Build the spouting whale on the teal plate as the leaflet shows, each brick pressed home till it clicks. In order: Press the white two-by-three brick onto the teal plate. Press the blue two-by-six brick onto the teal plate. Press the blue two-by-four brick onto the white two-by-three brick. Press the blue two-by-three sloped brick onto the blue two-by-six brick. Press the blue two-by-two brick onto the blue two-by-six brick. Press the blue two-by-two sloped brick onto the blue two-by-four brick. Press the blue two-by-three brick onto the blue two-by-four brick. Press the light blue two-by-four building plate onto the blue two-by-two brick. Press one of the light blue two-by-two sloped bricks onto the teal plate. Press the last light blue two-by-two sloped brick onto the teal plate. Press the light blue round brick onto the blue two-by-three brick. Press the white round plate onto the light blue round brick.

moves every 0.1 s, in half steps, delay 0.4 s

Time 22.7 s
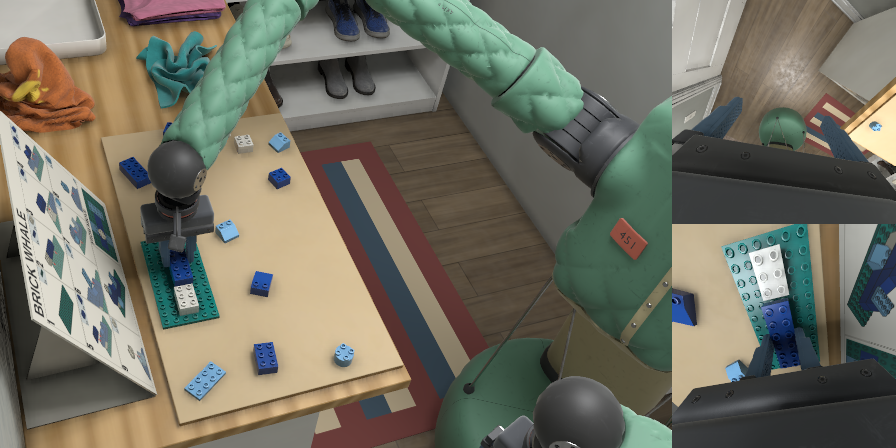C547 R472775474500600500406500465030e530673577 L587727350501600500435500576110e702701307

R506508492
R508508498
R504502502
R498500500
R500500500
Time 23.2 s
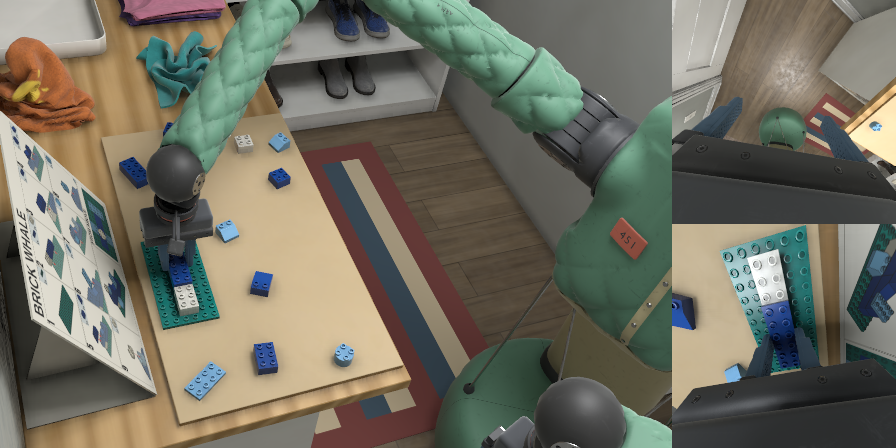C547 R472776472500600500406500465030e529673575 L587727350501600500435500576110e702701306

R506502502
R508512504
R506526504
R504530504
hold
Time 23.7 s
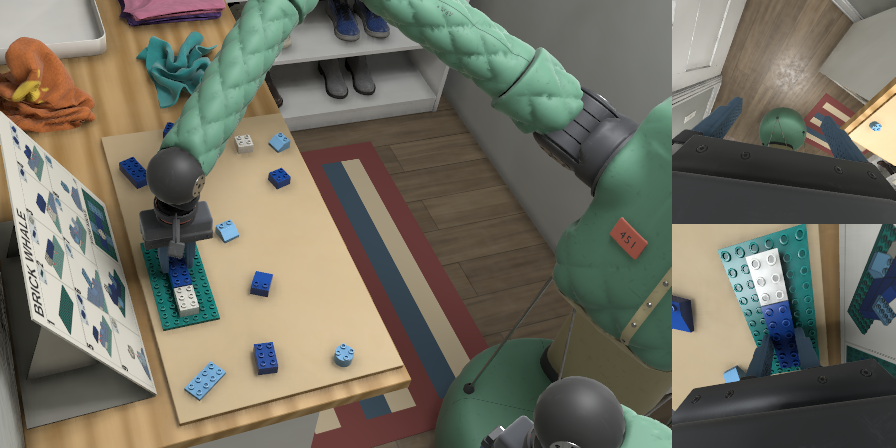C547 R472777472500600500406500465030e529673575 L587727350501600500435500576110e702701307

hold
hold
R504510504
R502498502502502498515
R504496502502502498514
